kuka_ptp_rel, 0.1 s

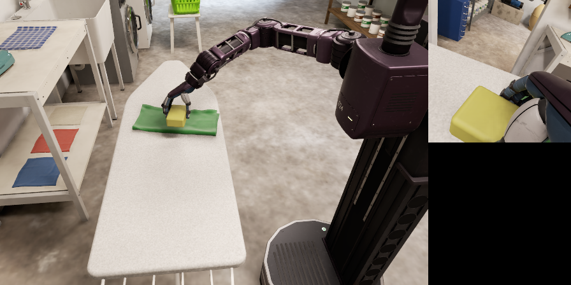R joints 82 57 -92 96 -119 46 -112, 590 -209 962, 8 34 -94, 98 -17 2, 55, tips 12 5 105, 17 73 105, 3 73 105, -10 73 103, -23 75 91. Torso joints 676. Camera 544 667 1564, -7 -77 -64, -100 9 0

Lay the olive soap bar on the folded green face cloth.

PTP_REL {A1 -0.27, A2 1.36, A3 0.08, A4 -1.91, A5 1.77, A6 -0.88, A7 -2.96}
GRIP(40.0)
